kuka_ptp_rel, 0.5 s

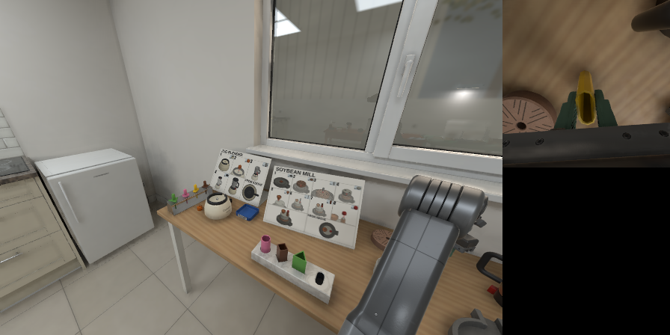R joints 16 52 47 0 81 29, 674 -243 66, 0 0 -100, -71 -70 0, 23. Torso joints 255. Base. Camera -92 53 595, 76 54 -37, 58 -81 0

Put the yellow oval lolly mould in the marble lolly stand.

PTP_REL {A1 0.10, A2 -0.77, A3 -2.32, A4 0.03, A5 3.18, A6 -0.36}
GRIP(0.1)
